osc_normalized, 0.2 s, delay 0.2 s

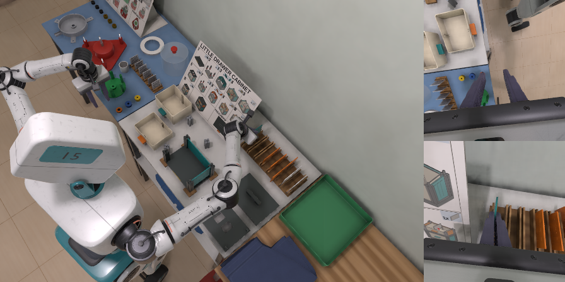R 753 -196 79, 61 -11 -79, -18 -98 0, 3. L 350 340 247, 0 0 -100, -98 18 0, 44. Base. Camera 30 -464 1402, 37 26 -89, 65 -76 5

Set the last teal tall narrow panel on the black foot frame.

[0.000, 0.000, 0.107, 0.000, 0.000, 0.000, 1.00, 0.000, 0.000, 0.000, 0.000, 0.000, 0.000, 0.31, 0.000, 0.000, 0.000]
